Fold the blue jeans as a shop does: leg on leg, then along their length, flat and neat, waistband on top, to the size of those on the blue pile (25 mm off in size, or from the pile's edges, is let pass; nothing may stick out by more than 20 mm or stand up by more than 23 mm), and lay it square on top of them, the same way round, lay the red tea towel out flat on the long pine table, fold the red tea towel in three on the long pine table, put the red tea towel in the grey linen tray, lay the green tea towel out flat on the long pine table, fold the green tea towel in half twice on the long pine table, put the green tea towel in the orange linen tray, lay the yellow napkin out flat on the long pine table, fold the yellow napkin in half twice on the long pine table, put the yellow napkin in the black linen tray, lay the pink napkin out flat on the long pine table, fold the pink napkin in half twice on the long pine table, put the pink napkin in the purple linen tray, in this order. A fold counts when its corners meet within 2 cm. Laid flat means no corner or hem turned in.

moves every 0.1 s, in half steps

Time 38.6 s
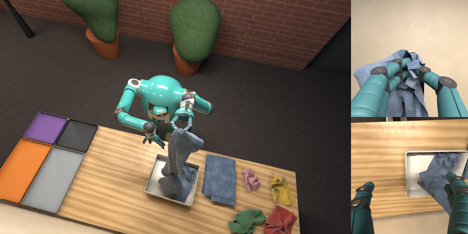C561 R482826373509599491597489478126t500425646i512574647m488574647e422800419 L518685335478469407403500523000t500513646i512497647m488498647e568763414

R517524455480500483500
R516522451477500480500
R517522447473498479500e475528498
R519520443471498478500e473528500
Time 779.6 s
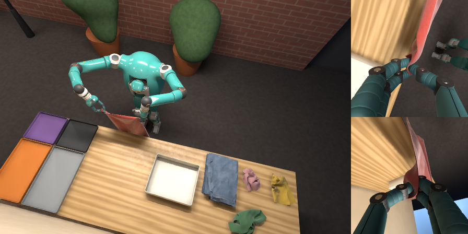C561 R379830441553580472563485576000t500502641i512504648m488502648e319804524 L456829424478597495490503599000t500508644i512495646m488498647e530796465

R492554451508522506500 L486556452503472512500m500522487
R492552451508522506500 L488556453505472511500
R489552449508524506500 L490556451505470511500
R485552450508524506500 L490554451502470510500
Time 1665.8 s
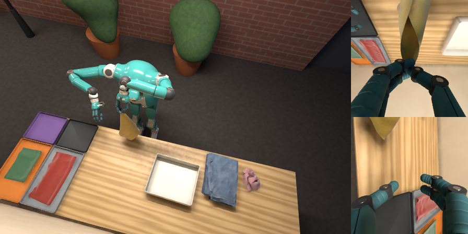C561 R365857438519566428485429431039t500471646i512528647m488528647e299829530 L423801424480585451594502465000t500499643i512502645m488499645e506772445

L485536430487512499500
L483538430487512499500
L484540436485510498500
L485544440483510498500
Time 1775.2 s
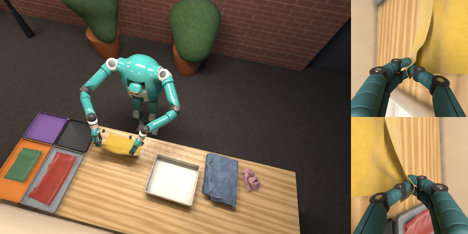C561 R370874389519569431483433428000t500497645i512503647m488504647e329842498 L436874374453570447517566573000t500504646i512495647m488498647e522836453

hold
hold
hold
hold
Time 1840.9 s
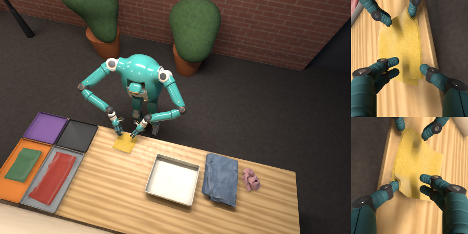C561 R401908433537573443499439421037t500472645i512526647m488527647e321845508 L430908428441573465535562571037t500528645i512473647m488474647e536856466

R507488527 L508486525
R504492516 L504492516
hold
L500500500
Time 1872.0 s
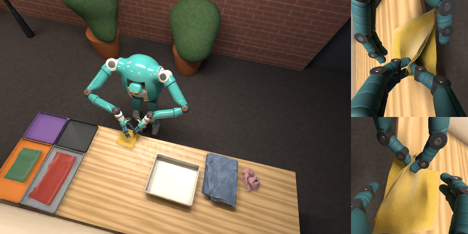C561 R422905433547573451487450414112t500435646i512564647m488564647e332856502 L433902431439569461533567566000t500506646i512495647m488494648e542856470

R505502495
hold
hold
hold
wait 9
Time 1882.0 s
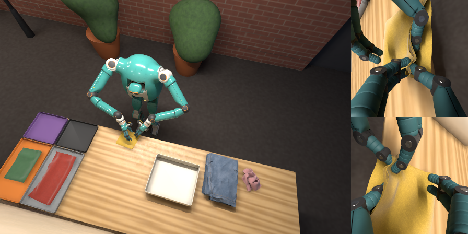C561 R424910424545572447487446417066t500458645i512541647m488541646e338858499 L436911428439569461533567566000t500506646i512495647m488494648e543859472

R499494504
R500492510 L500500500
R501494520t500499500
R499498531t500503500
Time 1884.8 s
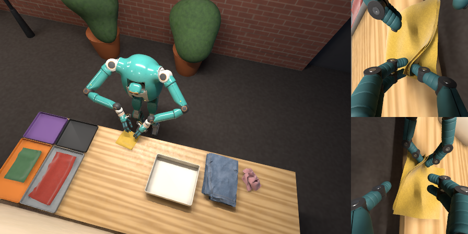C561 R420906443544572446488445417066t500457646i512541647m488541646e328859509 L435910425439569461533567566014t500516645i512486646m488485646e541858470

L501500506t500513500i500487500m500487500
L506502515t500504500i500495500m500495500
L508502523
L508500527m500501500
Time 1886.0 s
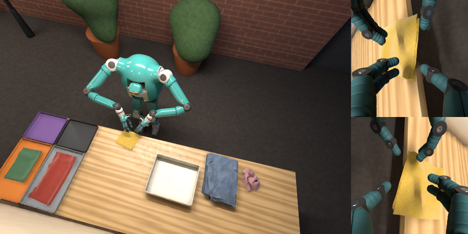C561 R420906443544572446488445417066t500457646i512541647m488541646e328859509 L438908438439569461533567566038t500528645i512473646m488473646e547860476

hold
R497498497500500502500 L498494499504500499500t500505500i500495500m500495500
R490494492 L495486495506500499500t500513500i500487500m500486500
R482488486503498503500 L493478487507498496500t500513500i500486500m500486500
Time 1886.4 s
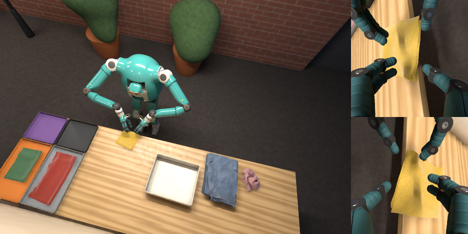C561 R418905442543573447489446417066t500457646i512541647m488541646e328858509 L438906437440570462533565568053t500536645i512466646m488466647e546858474

R479484480503498505500 L492474483511498495500
R473484472 L490478476512498497500
R467490465503500503500 L493486469512498497500
R467494458503500503500 L491490463510500498500
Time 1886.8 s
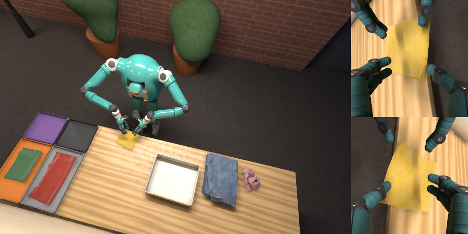C561 R412903435542575449491447416066t500457646i512541647m488541646e326852506 L436902432442575468534558574065t500542645i512459646m488459646e543853469

R469498456503498503500 L490490459508500498500
R469500458503498503500 L491494461507498496500
R470498460503500505500 L492496465507498496500
R472502459 L494500468506500499500
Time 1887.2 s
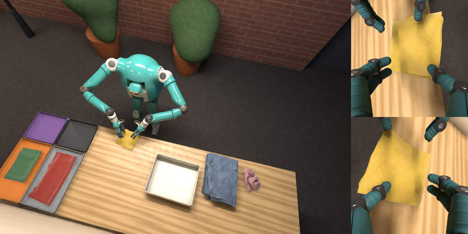C561 R406902426540577450493449414066t500457646i512541647m488541646e326847503 L434901424444578472534553577066t500542645i512459646m488459646e538849464

R475504457501498504500 L495502472504500499500
R479506454501498504500 L496506476504498499500
R481506453503500503500 L497508478504498499500
R485514464 L496516484504500499500
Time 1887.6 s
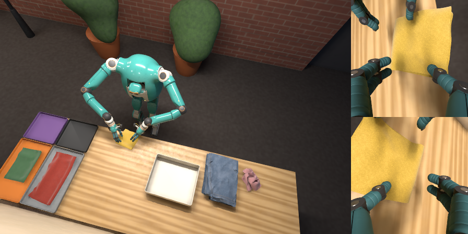C561 R401904416538579452495450414066t500457646i512541647m488541646e329845500 L433903419444579474534551579066t500542645i512459646m488459646e535848462

R488518476 L495520489
R493520487 L497522495
R495518495 L500518498
R498512499 L500512500
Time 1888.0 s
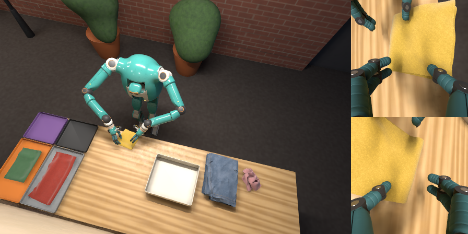C561 R400908414538579452495450413066t500457646i512541647m488541646e331846498 L433907418444579474535550579066t500542645i512459646m488459646e533850462

hold
hold
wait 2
R500502500
L498502500
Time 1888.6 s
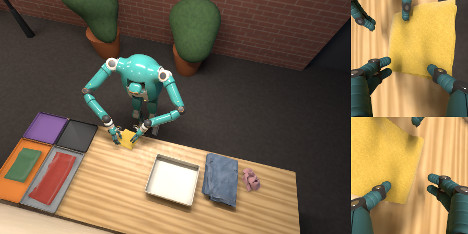C561 R400908414538579452495450414066t500457646i512541647m488541646e331846498 L432907418444579474535550579066t500542645i512459646m488459646e533851462

R502504500 L498504500
R502504500 L499504502
L500504502
R500502502
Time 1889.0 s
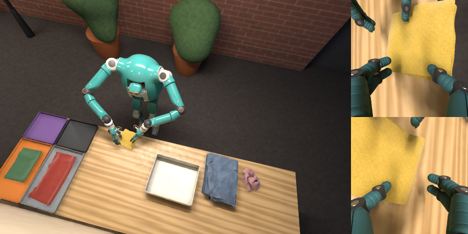C561 R400909414538579452495450414066t500457646i512541647m488541646e331847498 L432908418444579474534550579066t500542645i512459646m488459646e533851462

hold
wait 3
R502502500 L498502500
hold
R502504500 L498504500
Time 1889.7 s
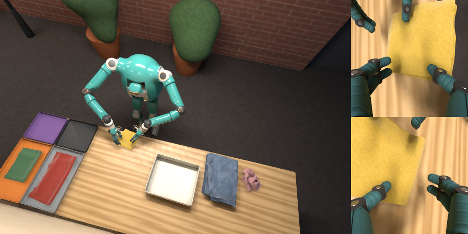C561 R400909414538579452495450414066t500457646i512541647m488541646e332847498 L432908418444579474535550579066t500542645i512459646m488459646e533851462

R500504500 L500504500
R500504500 L500504500
R500502500 L500502500
hold
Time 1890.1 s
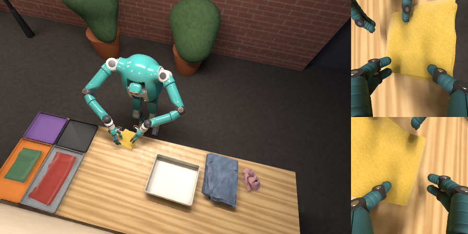C561 R400910414538579452495450414066t500458645i512541647m488541646e332847498 L432909418444579474535550579066t500542645i512459646m488459646e533852462

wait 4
R502502500 L498502500
hold
L500504502
R500502500
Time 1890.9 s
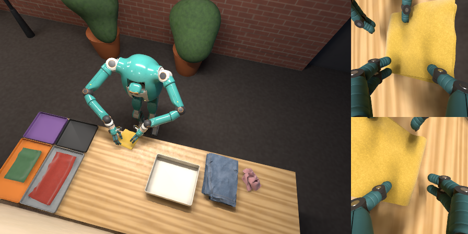C561 R400910414538579452495450413065t500458645i512541647m488541646e332848498 L432910418444579474535550579066t500542645i512459646m488459646e532852462

L498502500
L498502500
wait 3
L500502500
Lt500501500
R500504500t500498500 L500504500
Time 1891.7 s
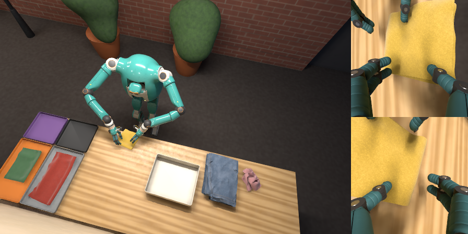C561 R400910414538579452495450413065t500459645i512541647m488541646e332848498 L432910419444579474534550579065t500541645i512459646m488459646e532852462

hold
Lt500502501
R500502498
Lt500503501
Rt500497501 L498504499
hold
Lt500503500
L500504500t500504500
R501502498t500497500
R501502494 L500504498
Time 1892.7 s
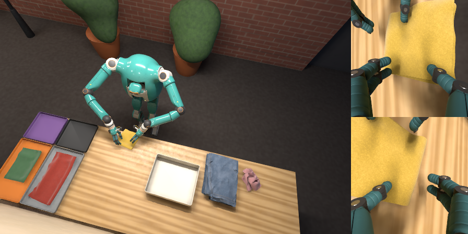C561 R400910414538579452495450413065t500458646i512541647m488541646e332848498 L431910419445579474535550579065t500541645i512459646m488459646e532852462

R499502488 L499502496
R500502482t500497500 L499504494
R501504479 L499504494t500504500
R501504479 L499504494
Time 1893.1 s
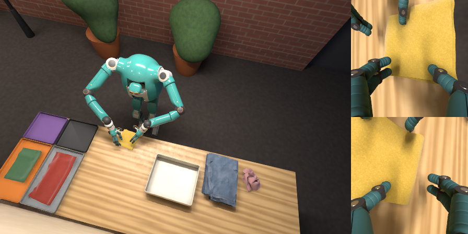C561 R401910411538579452495450413067t500457645i512541647m488541646e334847497 L431910418444579475535550579067t500543645i512459646m488459646e532852462

R499504480t500499500 L498504492
R499504478 L498504492
R501504477 L498504492t500501501
R503504477t500500501
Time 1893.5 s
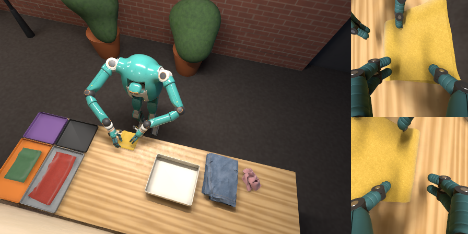C561 R401910407538579453495451413067t500457645i512541647m488541646e337847494 L431910417444579475535550580068t500544645i512459646m488459646e531852461

R502504481 L501504494t500500501
R501502485 L501506494
R500504490 Lt500499500
R501504494498498500500
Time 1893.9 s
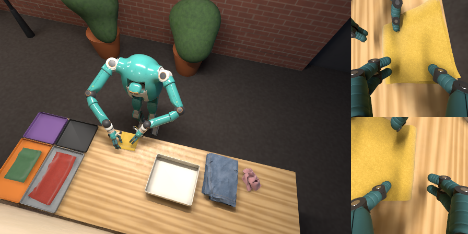C561 R401910404538579452495450413066t500457646i512541647m488541646e339847493 L431910416444579475535550580067t500543646i512459646m488459646e531852461

Rt500500499
L500504498
hold
hold
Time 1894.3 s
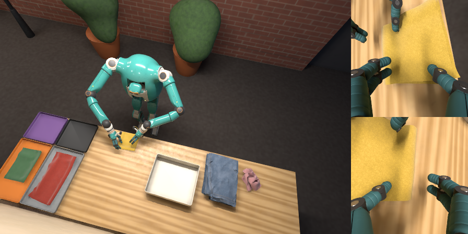C561 R401910404539579452496450414066t500458645i512541647m488541646e339848493 L431910416444579474535550579066t500542646i512459646m488459646e531852461

R498496500 L500496498
R498490500 L500490500498498500500
R500484500498502500500 L500484500
R502484501 L500484502
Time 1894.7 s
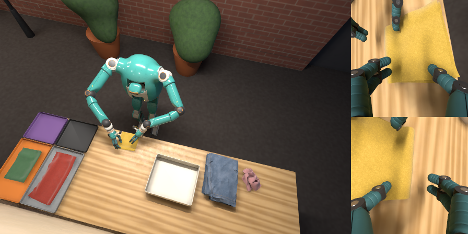C561 R401908404538579451495449414066t500458645i512541647m488541646e338847493 L431908416445579473534551579067t500543646i512459646m488459646e531851461

R502484500 L500484500
R502486500 L500486498
R500492500
L500498500
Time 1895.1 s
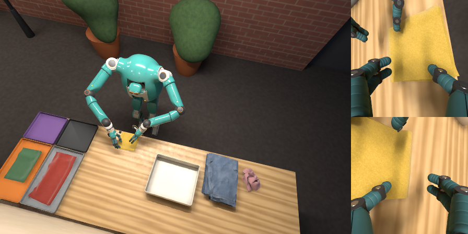C561 R401905404538579451495449414066t500458645i512541647m488541646e338845493 L431905416445579473534551579067t500543646i512459646m488459646e531850461

hold
R500500500
hold
R500506500 L502506500
R500512502 L501514498
R500514502 L499516496
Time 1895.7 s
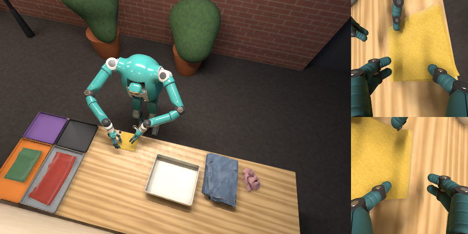C561 R401906404538579451495449414066t500458645i512541647m488541646e338846493 L431906416445579473534551579067t500543646i512459646m488459646e531850461

R500514502 L499514496
R501514504 L500514498
R501514506 L500514498
R501508504
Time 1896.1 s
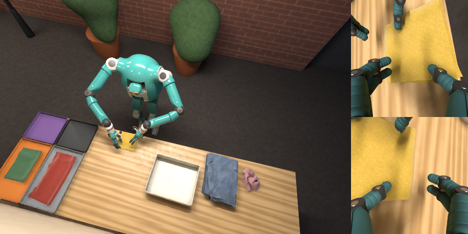C561 R401909405538579451495449414066t500458645i512541647m488541646e338847493 L431909415445579473534551579067t500543646i512459646m488459646e531852461

hold
hold
R500502500 L500502500
hold
R502504500 L499504502
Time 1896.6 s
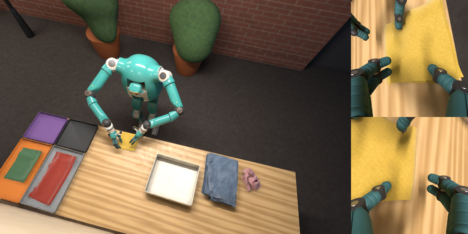C561 R401910405538579451495449414066t500458645i512541647m488541646e338847493 L431910415445579473534551579067t500543646i512459646m488459646e530852461

L499504502
R500504502
R500504502 L500504500
Lt500500499
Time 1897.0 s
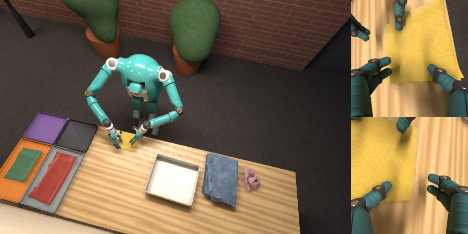C561 R402910405538579451495449414065t500459645i512541647m488541646e338848494 L431910415445579473534551579066t500542646i512459646m488459646e530852461

R502504500 L500504500
Rt500499501
hold
Rt500498501
L500502500
R500502502 L500502502t500501501
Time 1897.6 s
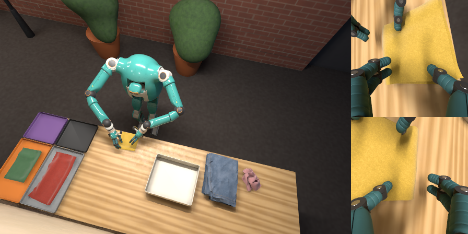C561 R402910405538579452495450414064t500460646i512541647m488541646e338848493 L431910416445579473534550579065t500541645i512459646m488459646e530852461

R502502508t500497500 L502502508t500502501
R504502516500500500500t500496500 L503502514
R505502519 L504502518
R503502522 L505500519t500504501
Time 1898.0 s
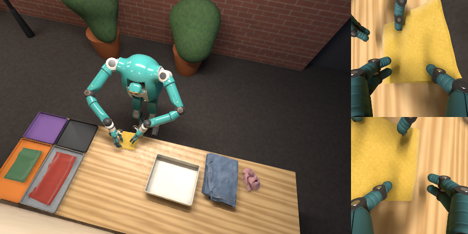C561 R403910408538579452495450414064t500459645i512541647m488541646e337848494 L431910418445579473534551579064t500540645i512459646m488459646e532853462

R503502522t500496500 L505500519502500500500t500505501
R502500518t500495500 L504500516
R501500512 L505502511t500505500
R499502506502500500500
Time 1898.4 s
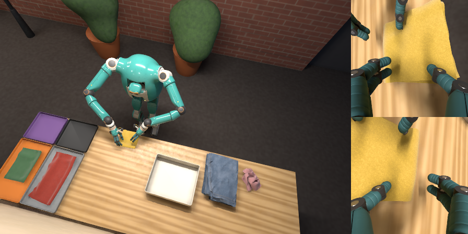C561 R403910412538579452495450414066t500457645i512541647m488541646e335848496 L432910421445579474534550580065t500541646i512459646m488459646e533853463

hold
Lt500505500
Rt500497501
R500500500 L500502500
R500494502 L500494500
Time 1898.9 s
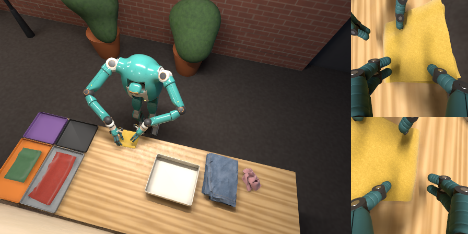C561 R403910412538579453495451413066t500457646i512541647m488541646e335847496 L432910421445579474534550580066t500542646i512459646m488459646e534853463

R500486502498500500500 L502486501
R501478504496500501500 L503478503496500501500
R503474512494500501500t500502499 L502474508494500501500t500498499
R508478533492498500500 L502480518494502501500t500497499
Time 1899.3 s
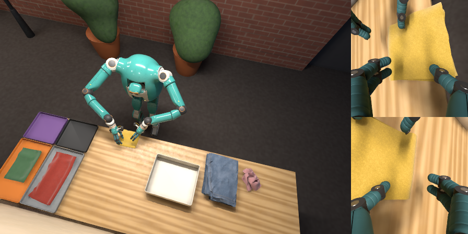C561 R404905414538578450496448415068t500456646i512541647m488541646e333846497 L433905423444578472534552578069t500545645i512459646m488459646e535851463

R511484555492498500500 L505486528493502504500t500497500
R513492563492498502500t500501500 L506492532491502504500
R513498561492498502500 L503496530490502502500
R511502561492500502500 L502500526492500502500
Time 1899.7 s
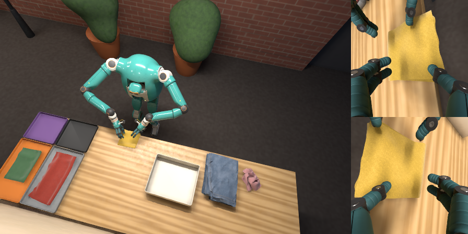C561 R406904427537575446497442418066t500458646i512541647m488541646e326847503 L434904429442575468534558574067t500543646i512459646m488459646e539852466

R510502559492500500500 L502500524492500502500
R510502557492498500500 L503500528492502502500
R511502555490498502500 L503502528493502504500
R511510547490498502500 L503510528491502504500
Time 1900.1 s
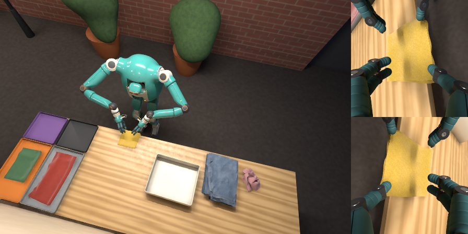C561 R408904439537571441499436423066t500458646i512541647m488541646e322852511 L434904435440572464533563570067t500542646i512459646m488459646e542855469

R511518536490498502500 L502518526490502502500
R506520525492498502500 L501518522492502502500
R504516516 L499514515494500501500
R502510508498500500500 L500510508
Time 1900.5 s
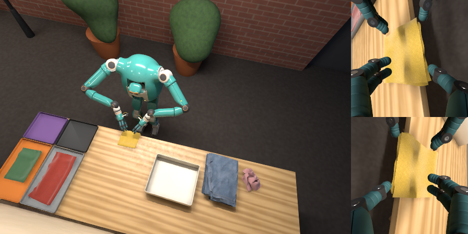C561 R409907444537569438500433426066t500458646i512541647m488541646e322858515 L434907439439569460533567567067t500542646i512459646m488459646e543860473

hold
hold
hold
R500504500 L500504500
R502510500 L502508500
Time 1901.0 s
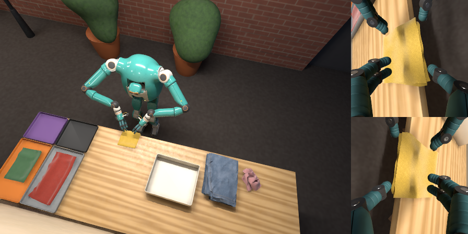C561 R409908444537569437500433426066t500458646i512541647m488541646e322859516 L434908439439569460533567567067t500542646i512459646m488459646e543861474

R502516501 L502516501
R504520501 L503520503
R504522501 L503524503
R504524501 L502526501
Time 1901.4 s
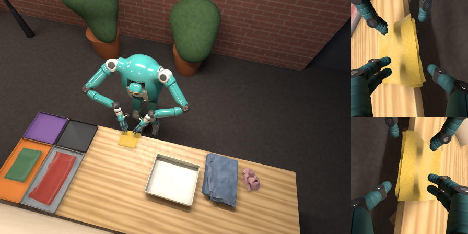C561 R410912444537569437500433426066t500458646i512541647m488541646e323861516 L435913439439569460533567567067t500542646i512459646m488459646e543863475

R502526500 L501526498
R499526496 L501524494
R495524489 L497524488
R493522481 L495522481
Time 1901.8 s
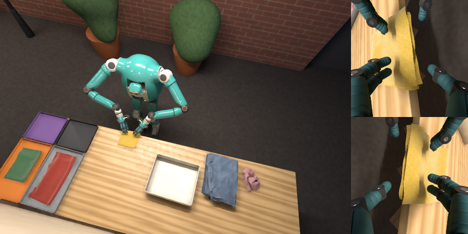C561 R410918443537569437500433426066t500458646i512541647m488541646e325864517 L435918437439569460533567567067t500542646i512459646m488459646e543865476

R494516477 L492514475
R494508475 L492506473
R492502475 L494500475
R492498477 L497496478
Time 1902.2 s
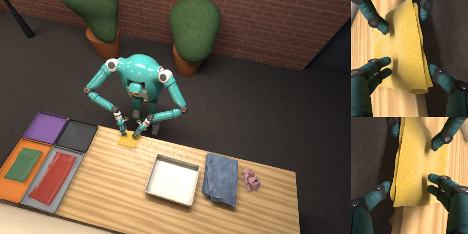C561 R408919437537569437500433426066t500458646i512541647m488541646e326863515 L433919432439569460533567567067t500542646i512459646m488459646e540865474

R497492486 L499490486
R499484496 L499486496
R500478500 L500480502
R500474502 L500476502
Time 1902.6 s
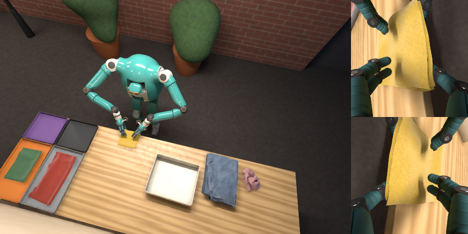C561 R408916436537569437500433426066t500458646i512541647m488541646e326861513 L433916431440569460533567567067t500542646i512459646m488459646e540863473

R500480502 L500480500
R500486500 L498486499
L500492498
hold
